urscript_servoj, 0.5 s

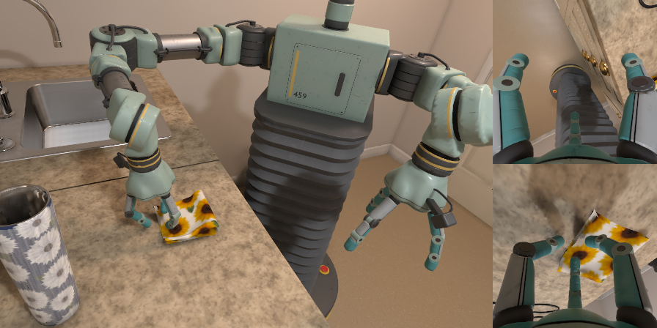R joints 94 43 -100 93 -111 98 65, 512 -234 25, -9 9 -99, -69 71 13, 38, tips 0 -27 147, 23 13 147, -23 13 147. L joints 92 48 -78 113 -124 114 -16, 477 200 132, 13 -12 -98, 70 -69 18, 142, tips 0 82 147, 71 -41 146, -71 -41 147. Torso joints 371. Camera 947 63 547, -79 -22 -58, -33 94 10
servoj([1.6343, 0.7553, -1.7461, 1.6278, -1.9306, 1.7102, 1.1291]) # right
rq_move(187) # right
set_thumb([0.000, -0.027, 0.147]) # right
set_index([0.023, 0.013, 0.147]) # right
set_middle([-0.023, 0.013, 0.147]) # right
servoj([1.6144, 0.8305, -1.3541, 1.9798, -2.1665, 1.9823, -0.2787]) # left
rq_move(0) # left
set_thumb([0.000, 0.082, 0.147]) # left
set_index([0.071, -0.041, 0.146]) # left
set_middle([-0.071, -0.041, 0.147]) # left
set_torso([0.371])

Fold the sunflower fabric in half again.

servoj([1.7204, 0.7502, -1.8071, 1.6179, -2.0658, 1.7209, 1.1338]) # right
rq_move(98) # right
set_thumb([0.000, -0.052, 0.147]) # right
set_index([0.045, 0.026, 0.147]) # right
set_middle([-0.045, 0.026, 0.147]) # right
set_thumb([0.000, 0.083, 0.147]) # left
set_index([0.070, -0.041, 0.147]) # left
set_middle([-0.070, -0.040, 0.147]) # left
